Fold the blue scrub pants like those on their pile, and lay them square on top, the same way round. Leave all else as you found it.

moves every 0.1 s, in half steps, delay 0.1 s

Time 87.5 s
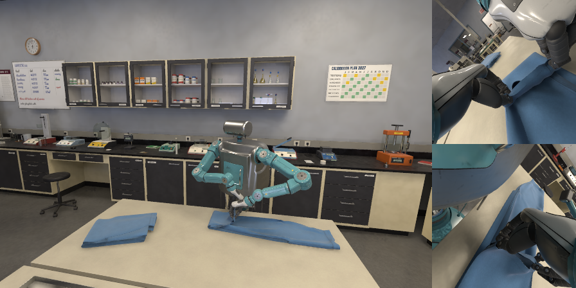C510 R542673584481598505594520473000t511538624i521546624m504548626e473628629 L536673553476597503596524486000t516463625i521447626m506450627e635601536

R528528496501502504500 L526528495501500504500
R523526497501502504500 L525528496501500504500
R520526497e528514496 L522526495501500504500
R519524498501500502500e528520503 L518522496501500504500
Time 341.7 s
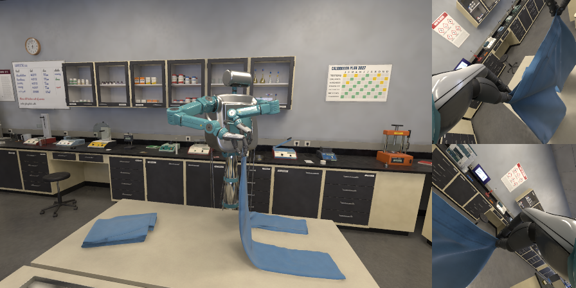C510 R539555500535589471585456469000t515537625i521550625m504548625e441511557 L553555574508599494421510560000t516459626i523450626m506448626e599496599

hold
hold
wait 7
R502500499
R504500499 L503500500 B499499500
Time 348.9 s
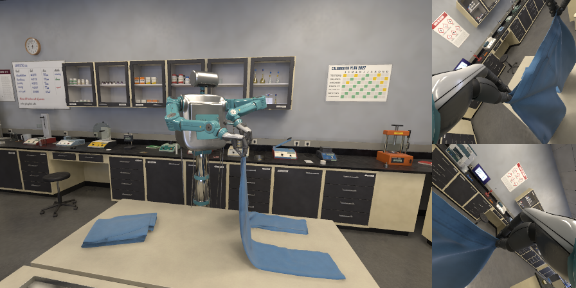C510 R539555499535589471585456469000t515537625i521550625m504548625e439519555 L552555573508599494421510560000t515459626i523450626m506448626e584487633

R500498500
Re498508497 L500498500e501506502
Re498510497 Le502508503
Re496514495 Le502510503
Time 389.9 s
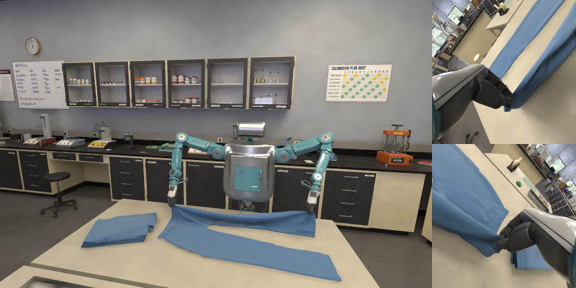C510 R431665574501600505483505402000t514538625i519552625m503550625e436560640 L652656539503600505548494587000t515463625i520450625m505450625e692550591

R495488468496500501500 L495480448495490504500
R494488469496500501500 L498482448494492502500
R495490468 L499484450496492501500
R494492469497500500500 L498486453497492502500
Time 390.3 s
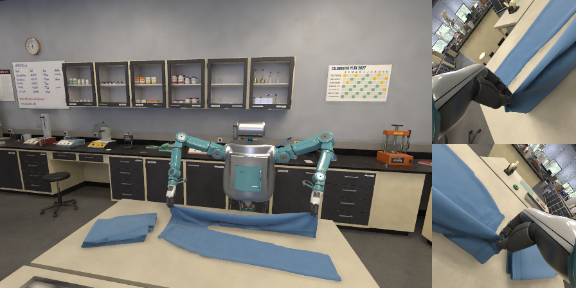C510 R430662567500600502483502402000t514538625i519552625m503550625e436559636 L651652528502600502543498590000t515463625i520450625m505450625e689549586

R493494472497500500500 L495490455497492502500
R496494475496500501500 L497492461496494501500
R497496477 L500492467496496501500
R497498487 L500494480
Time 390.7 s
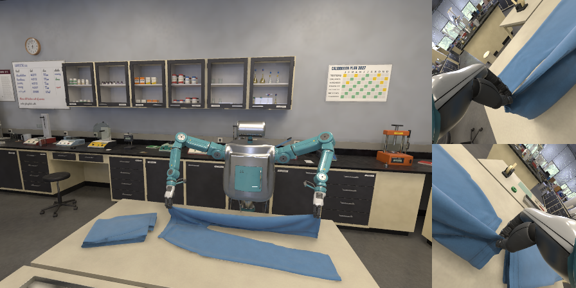C510 R429661562500600500483500402000t514538625i519552625m503550625e436560634 L650650520501600500539500592000t515463625i520450625m505450625e688549582

hold
hold
L500500500
R500500500
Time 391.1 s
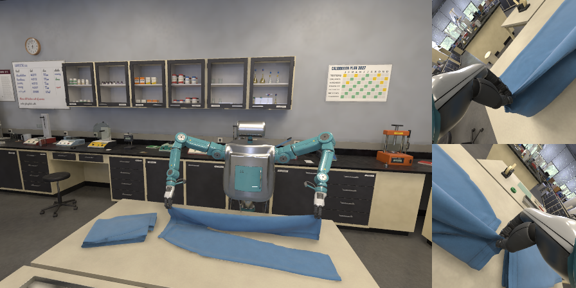C510 R429661561500600500483500402000t514538625i519552625m503550625e436560633 L650650518500600499538501592000t515463625i520450625m505450625e687549581

hold
hold
hold
hold
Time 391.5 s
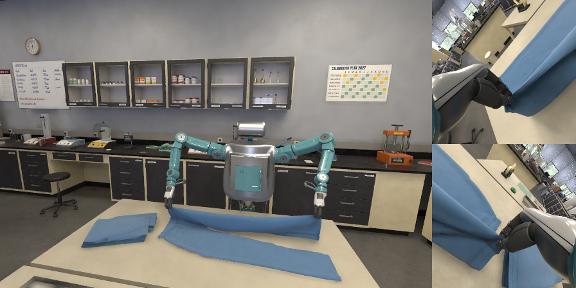C510 R429661561500600500483500402000t514538625i519552625m503550625e436560632 L650650518500600499538501592000t515463625i520450625m505450625e687549581

hold
hold
hold
hold
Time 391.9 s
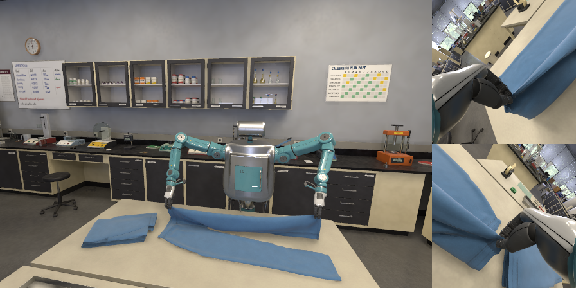C510 R429661561500600500483500402000t514538625i519552625m503550625e436560633 L650650518500600499538501592000t515463625i520450625m505450625e687549581

hold
hold
hold
hold
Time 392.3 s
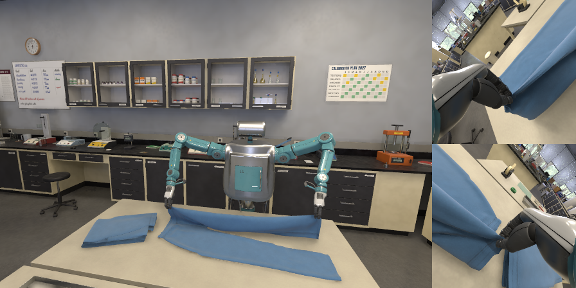C510 R429661561500600500483500402000t514538625i519552625m503550625e436560633 L650650518500600499538501592000t515463625i520450625m505450625e687549581

hold
hold
Le508508507
Le516516513
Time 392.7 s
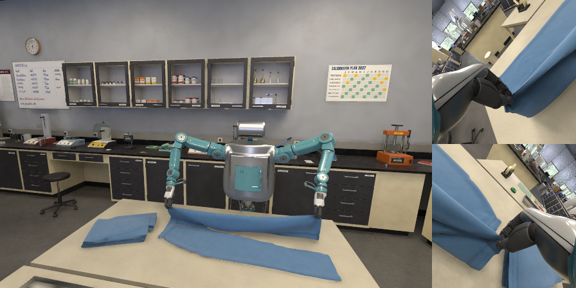C510 R429661560500600500483500402000t514538625i519552625m503550625e436560633 L650650518500600499538500592000t515463625i520450625m505450625e688550582

Le518520516
L503500500e519526518
Le522530521
L500500500500498500500e526540523
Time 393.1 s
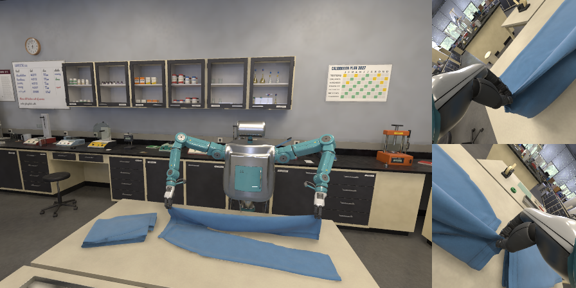C510 R429661561500600500483500402000t514538625i519552625m503550625e436560633 L650650518500600499538501592000t515463625i520450625m505450625e692555586

L500500500e525544526
L500500500500500500500e525546529
Le515534516
L500498500
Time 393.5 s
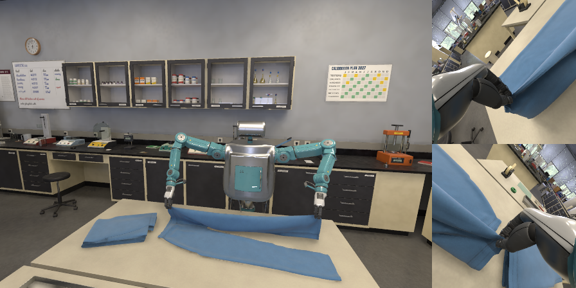C510 R429661561500600500483500401000t514538625i519552625m503550625e436560633 L650650518500600499538501593000t515463625i520450625m505450625e696562590

Re497508510
R498500501e496516518
Re496516521
Re495522522
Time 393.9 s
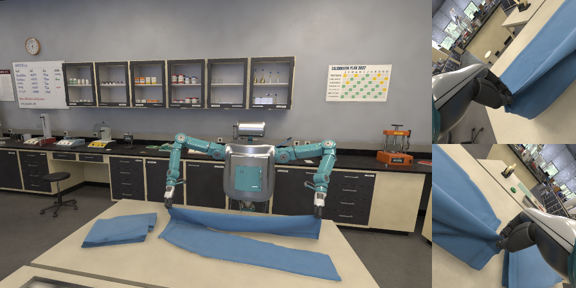C510 R428661561500600500483500402000t514538625i519552625m503550625e435562635 L650650518500600499538500593000t515463625i520450625m505450625e697564590

Re494524525
Re495526527
R499500496 L499500493
R498500491 L499500483498496501500
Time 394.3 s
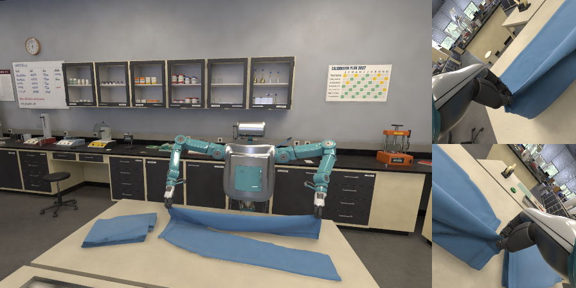C510 R429661560500600500483500401000t514538625i519552625m503550625e434567640 L650650518500600499538501593000t515463625i520450625m505450625e697564590

R497500487 L497502474496494501500e509540498
R496502485 L496502472496494501500e510552500
R496502482e496526501 L496502472496492501500e510562503
R496502482 L496502470496492501500e510590510
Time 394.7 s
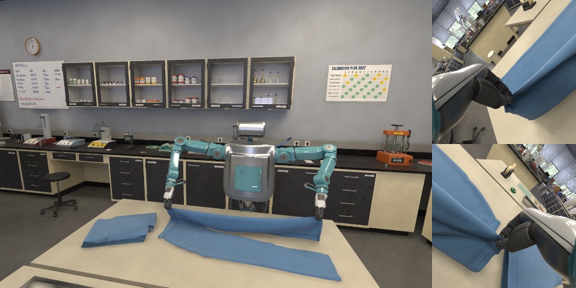C510 R428661558500600500483500402000t514538625i519552625m503550625e434569639 L649650513499600497534503594000t515463625i520450625m505450625e698571590

R497504480 L498504466494490502500e505626516
R497504480 L497506464494490502500e492630509
R497506477 L498510466494490499500
R495506478 L492506461493490501500
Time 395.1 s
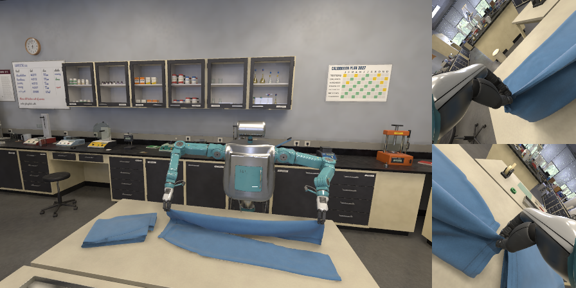C510 R428662553500600500483500401000t514538625i519552625m503550625e433577640 L649652506498600494527507596000t514463625i520450625m505450625e698594592

R492508483 L493510462493490501500
R495506481 L495512461493490501500
R495508478 L496514460493490501500
R497510477 L495514461491488502500
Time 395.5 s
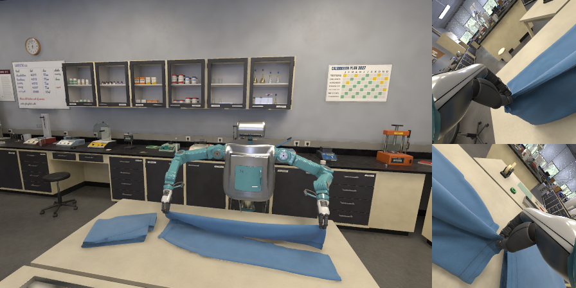C510 R427664549500600500483500401000t514538625i519552625m503550625e435599643 L647654497498599488519512597000t514463625i520450625m505450626e692610587

R495512478500500500500 L494518464491488502500
R495514478503500500500 L494522464493488501500
R497518477 L496530462493488501500
R497520477503500500500 L496534462490488500500
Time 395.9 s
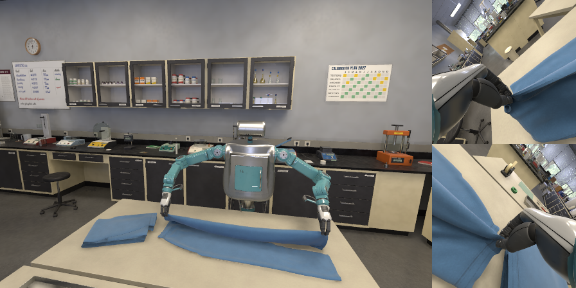C510 R426667545500600502483502402000t514538625i519552625m503550625e437606639 L646658490498599484512516598000t514463625i520450625m505450626e688617585

R497520480504500499500 L496536465490490500500
R495520481 L496536465490490500500
R496520482503500500500 L496536465492490499500
R498520484503500500500 L495534468493490501500
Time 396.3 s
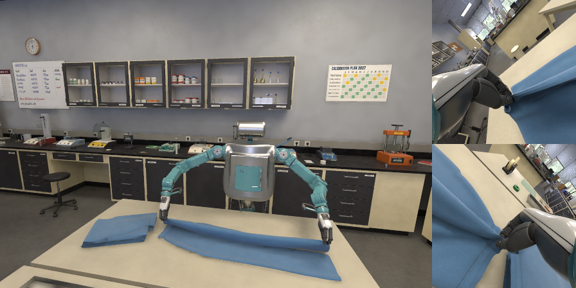C510 R425672540501600504483504402000t514538625i519552625m503550625e440614632 L645667481500597477503523597000t514463625i520450625m505450626e678627581

R498520484503500500500 L495532471493490501500
R496518485503500500500 L495530471493490501500
R497518487503500500500 L495528471494492499500
R499516488503500500500 L496528470494494499500
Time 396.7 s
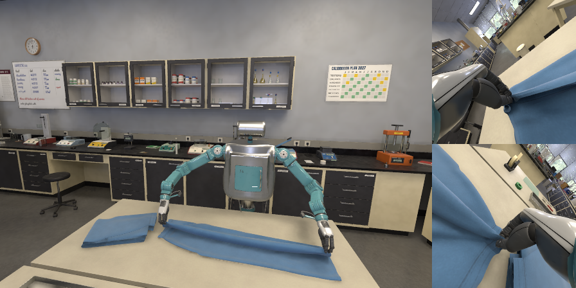C510 R425676537501600507483507402000t514538625i519552625m503550625e442617628 L644673474501596473497527596000t514463625i520450625m505449626e671633578

R497516490503500500500 L496524472494494499500
R498516491 L497524477494494499500
R498514491502500499500 L498522478494494499500
R498512491502500499500 L498520478494494499500
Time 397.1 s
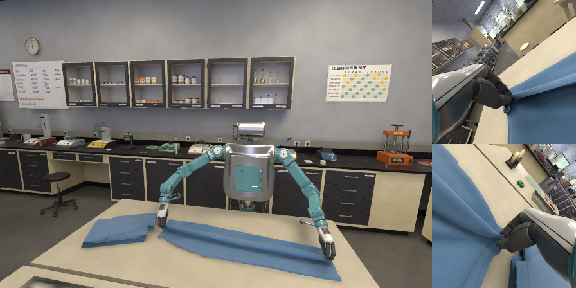C510 R425679535501600508483509402000t514538625i519552625m503550625e443619624 L643678469502595469493531595000t514463625i520450625m505449626e665636575

R498512494503500500500 L498518481496494498500
R496510495503500500500 L498516484497496500500
L499510488
R499502498
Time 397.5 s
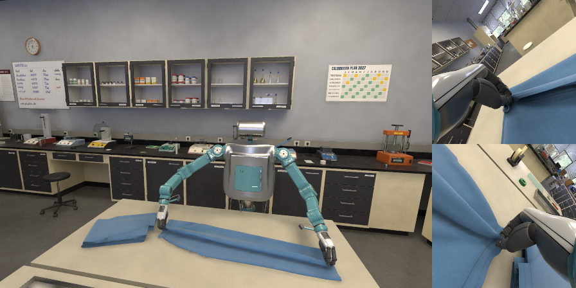C510 R424681534502599510483510402000t514538625i519552625m503550625e444621622 L642682465503595468490533594000t514463625i520451625m505449626e660637573

R500500500 L501500502499498498500
L501500502
L501500502500500500500
L502500499
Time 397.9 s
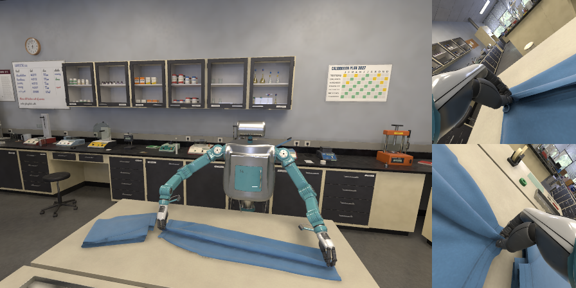C510 R424681534502599510483510402000t514538625i519552625m503550625e444621622 L642682466504594467489533594000t514463625i520450625m505449626e660638574

hold
hold
R499494496 L500494497
R498488491 L502486493
R499484488 L503482490497500500500
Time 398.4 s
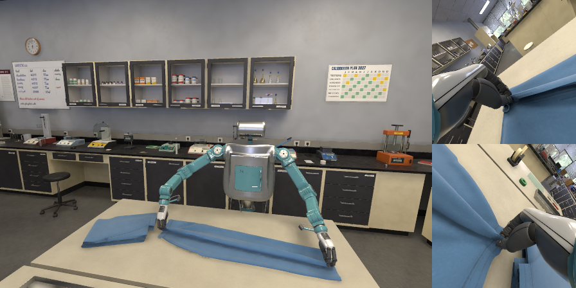C510 R424680533502599510483510402000t514538625i519552625m503550625e444620621 L642681465504594467490533594000t514463625i520451625m505449626e660637573

R499484488 L501482489
R497486487 L501482489497500500500
R497490487 L501486489497500500500
R497496487 L501494489
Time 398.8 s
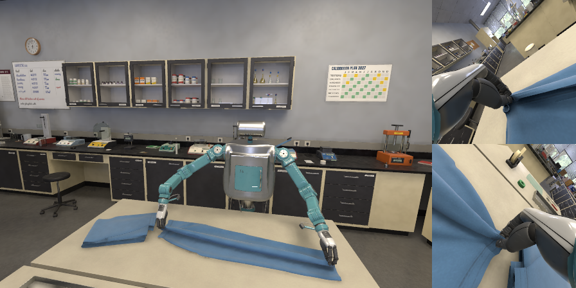C510 R424678531502599510483510402000t514538625i519552625m503550625e445620619 L642678463504594466490535593000t514463625i520451625m505449626e660637572

R499498488502500499500 L503498490
R499504488504500499500 L503504490
R498508491 L503510490
R498514491503500500500 L502516493
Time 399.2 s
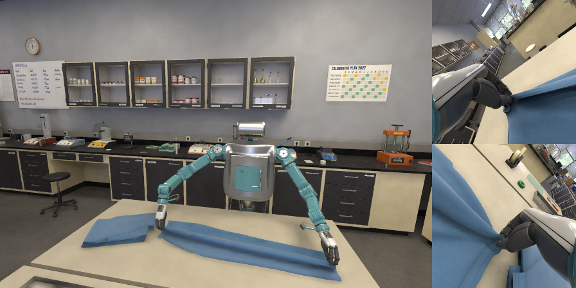C510 R424678528502599512483512402000t514538625i519552625m503550625e446620614 L642678461504594465490535593000t514463625i520450625m505449626e658636570

R499516493504500499500 L503518495
R498516494 L503520498
R499514496503500500500 L503518498
R499510498 L502512499
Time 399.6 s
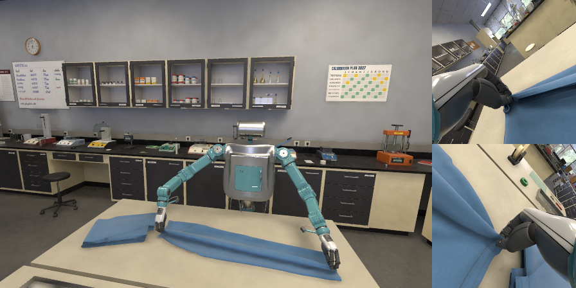C510 R424681527503599514483514403000t514538625i519552625m503550625e448621611 L642682460504594465490535593000t514463625i520450625m505449626e657637569

hold
hold
hold
R500502500498500501500t504527488i501486494m501493496 L503502500497500500500t504472488i499514493m500508495
R500506500496500501500t502512495i502498498m501503499 L503506498t503488495i500501498m500498498
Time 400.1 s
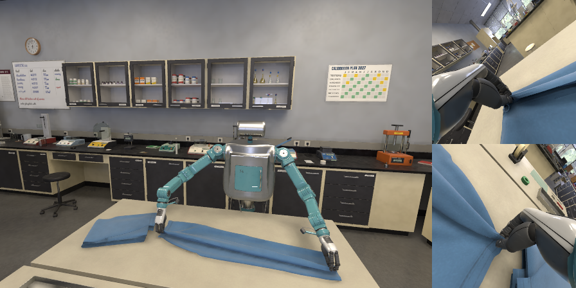C510 R424682527502599515483515403000t514538625i519552625m503550625e448621611 L642683459504593465490535593000t514463625i520450625m505449626e656637569

R499506498t501494499i502512501m501511500 L503508498t501506499i500483502m500489500
R499506498496500501500t500487500i500515501m501516501 L502506496t500513500i500484501m500483501
R499502496493500501500t499483500i500516500m500515500 L502504496497500500500t500516500i499481500m500482500
R500502497t499488500i500510500m500510500 L499504496t500511501i500491500m500490500
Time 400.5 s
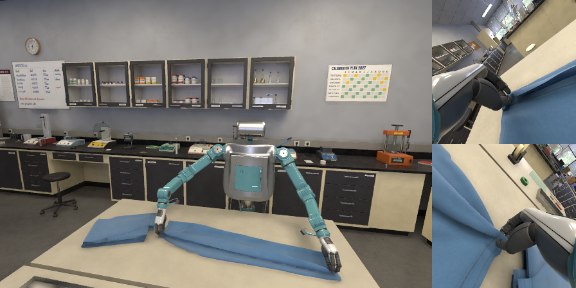C510 R424684526502599512483512402017t515532624i521563626m504563625e448622612 L643684459504593464490537592017t515469624i521437626m504437626e655637569

R499500496494500499500t500496500i500504500m500504500 L499502496497500500500t500504500i500496499m500497499
R499502493493500501500 L499500493494500499500
R500502490491500502500i500499500 L500500490494500499500t500499500i500501500m500501500
R500500490491500502500 L500502490494500499500
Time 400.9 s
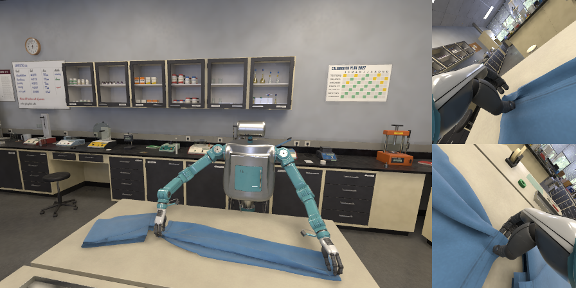C510 R423684525501600507483507402031t515524624i521570625m504569625e449623613 L643684457505592461490540591030t515476624i521431625m504431625e654638568

R500500490491500502500 L501500489494500499500
R499500488491500502500 L501500489494500499500
R499500488491500502500 L500500487494500499500
R497500487491500502500 L500500484492500499500
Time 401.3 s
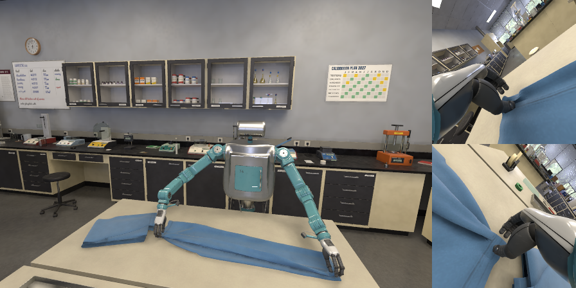C510 R423684523500600501483501402030t515524624i521569625m504569625e449624613 L643684455505590458490543590029t515476624i521431625m504431625e652638567

R498500484491500502500 L502498483492500499500
R498498481488500501500 L500496484492500499500
R498496481487500503500 L500496484492500499500
R499498486488500501500 L499496486492500499500
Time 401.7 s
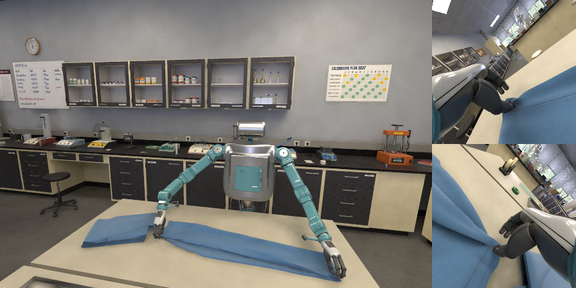C510 R423683518499600493483493402030t515524624i521569625m504569625e450625612 L643684451505588452491548587030t515476624i521431625m504431625e648637565

R500496487488500501500 L500496490494500499500
R500494490491500502500 L501494494494500499500
R502490493494500502500 L500488497497500500500
R505484496496500501500 L500482500
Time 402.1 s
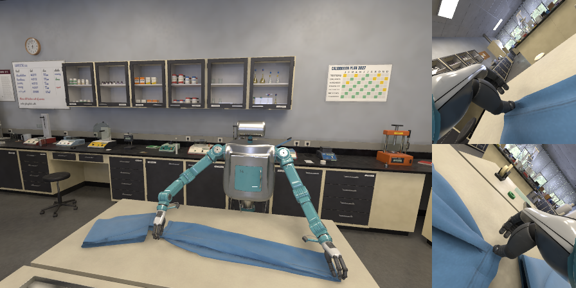C510 R422682516498599486483486402030t515524624i521569625m504569625e451626613 L643683449506585448491552585029t515476624i521431625m504431625e646638565

R506478498496500501500 L501474502503500500500
R507472499496500501500 L500470503506500501500
R509466498 L499464506
R510460497497500500500 L499460508503500500500e532492505
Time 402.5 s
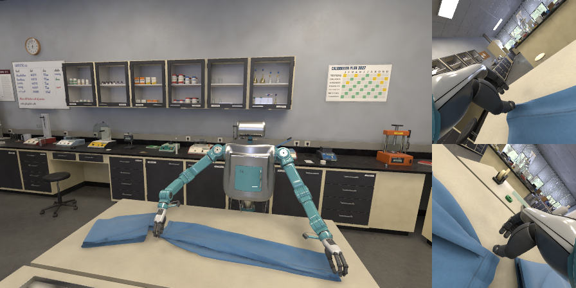C510 R424677515497598483483482403030t515524624i521569625m504569625e449625615 L643677449506586450491550586029t515476624i521431625m504431625e651636565

R513456497497500500500 L499456511503500500500
R514456499497500500500 L500456513503500500500
R507472499 L499472508503500500500
R503490500 L500490503
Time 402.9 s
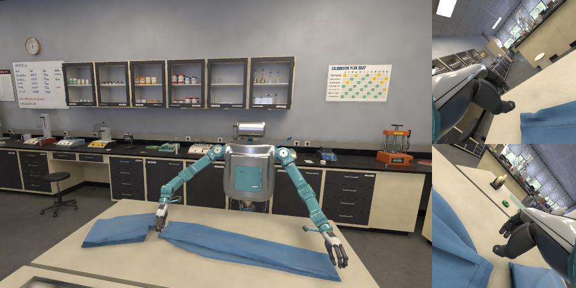C510 R426668515497598481483481403030t515524624i521569625m504569625e447623617 L643668452506587451490549587029t515476624i521431625m504431625e657635567

hold
L500500500
hold
R508500501t500505500i500495500m500495500
R521502504503500500500
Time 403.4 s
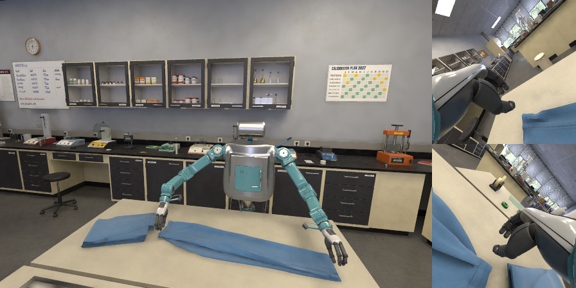C510 R427668515497598481483481403030t515524624i521569625m504569625e447623618 L643667452506588452490548587029t515476624i521431625m504431625e657635567

R533502507m500495500
R537502509504500499500t500504500i500495500m500495500
R539502507504500499500t500504500i500495500m500495500
R538504506504500499500i500495500m500495500
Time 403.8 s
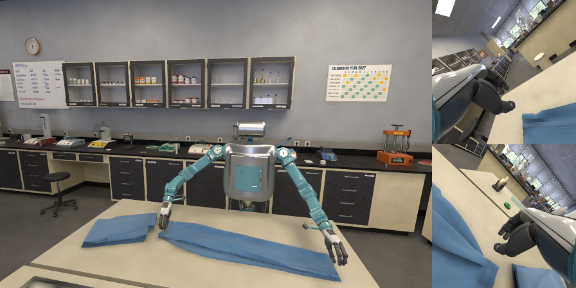C510 R432668516497598483483482403020t515529624i521564625m504563625e447624619 L643667452506588452490548587029t515476624i521431625m504431625e657635567

R541506506504498499500t500504500i500495500m500495500
R542506508506498498500t500504500i500495500m500496500
R541506506504500499500t500504500
R541506506504500499500t500501500i500499500
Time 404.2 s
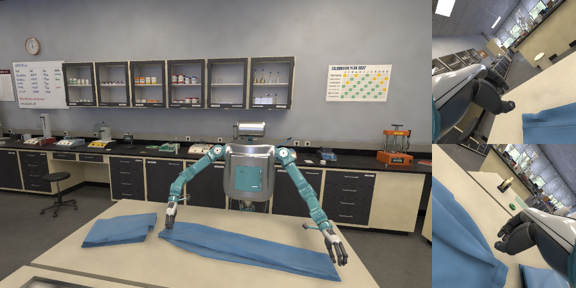C510 R441669517498599486483486402009t515534624i521558626m504557626e448626620 L643667452506588452490548587029t515476624i521431625m504431625e657635567

R543506507504500499500t500505499i500497499m500498499
R543508507504500499500t500502500i500499500m499500500
R543508507504500499500t500502499i500498499m500499499
R543508507504500499500t500505498i500497499m500498499
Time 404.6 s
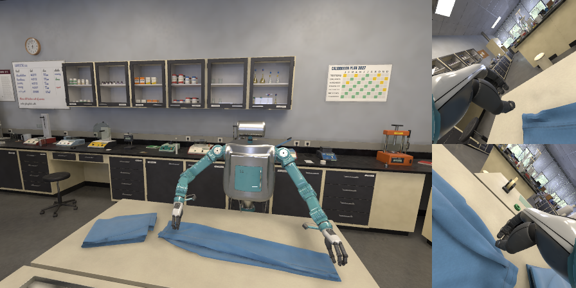C510 R450670519498599489483489402002t516538624i521555625m504555625e450628620 L643667452506588452490548587029t515476624i521431625m504431625e657635567

R545508505504500499500t499500500i500501500m500501500
R546510507506500498500m500501501
R546510507506500498500
R546510507504500499500t500499501
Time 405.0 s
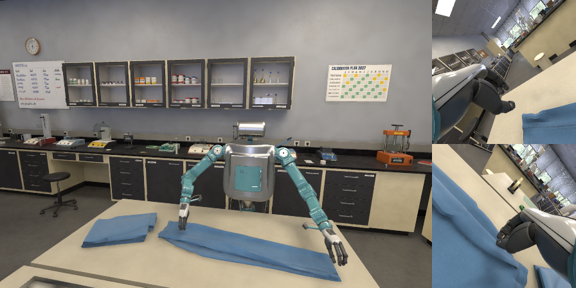C510 R461673521499600493483493402002t515538624i521555625m504556625e453632619 L643667452506588452490548587029t515476624i521431625m504431625e657635567

R551512506504500499500
R553514506
R558518505503500500500
R562522507504500499500
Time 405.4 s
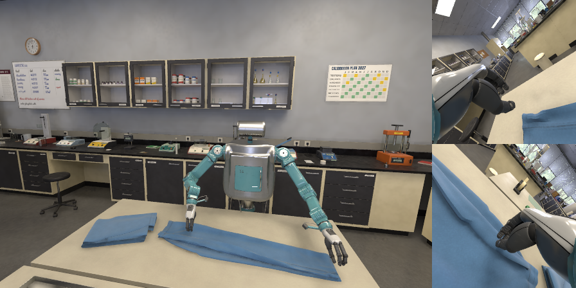C510 R470675522499600495483495402003t515538624i521555625m504556626e456635618 L643667452506588452490548587029t515476624i521431625m504431625e657635567

R565524508
R565526508503500500500
R559528507503500500500e527518492
R552526505503500500500
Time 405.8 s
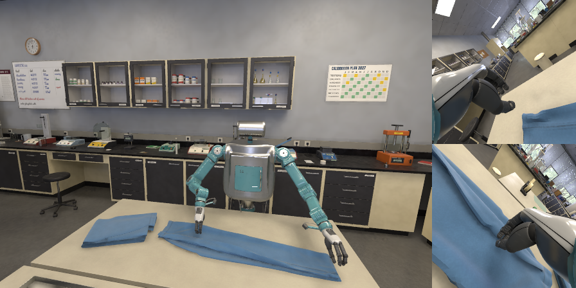C510 R483680523500600498482498402003t515538624i521555625m504556626e463640617 L643667452506588452490548587029t515476624i521431625m504431625e657635567

R537522501503500500500
R523518500
R510514497502498499500
R505512491
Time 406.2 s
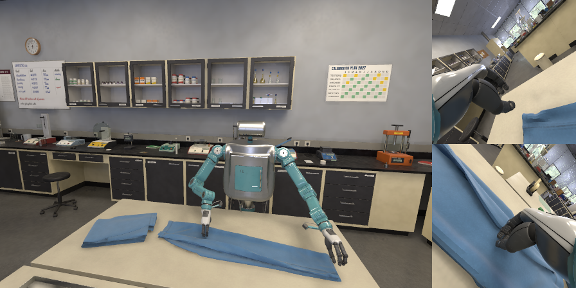C510 R491684524499600499483499402003t515538624i521555625m504556626e467643615 L643667452506588452490548587029t515476624i521431625m504431625e657635567

R503510485
R501508482
R500504480
R500502480
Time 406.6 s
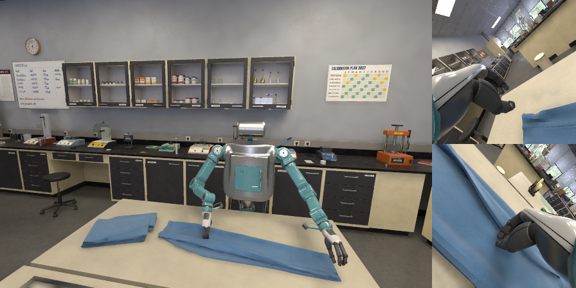C510 R492687521500600500483500401003t515538625i521555625m504556625e469643612 L643667452506588452490548587029t515476624i521431625m504431625e657635567

R498500478
R495500478
R495500478
R497500477
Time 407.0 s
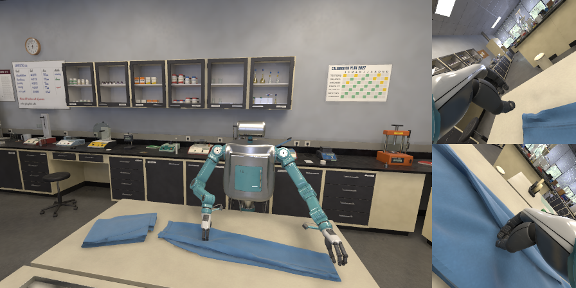C510 R492687516500600500483500401003t515538625i521555625m504556625e470642609 L643667452506588452490548587029t515476624i521431625m504431625e657635567

R496502475
R495500474
R495500474
R495500474
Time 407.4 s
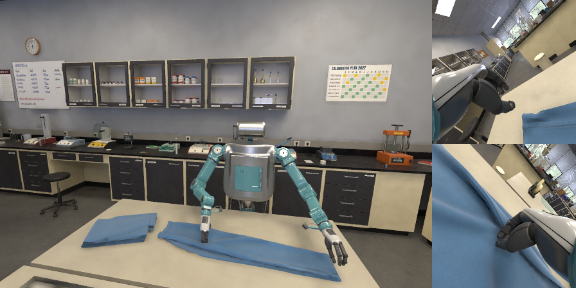C510 R491687511500600500483500401003t515538625i521555625m504556625e472641604 L643667452506588452490548587029t515476624i521431625m504431625e657635567

R496498472496502501500i500501501
R495498471
R495498471496500501500
R495498471496498501500
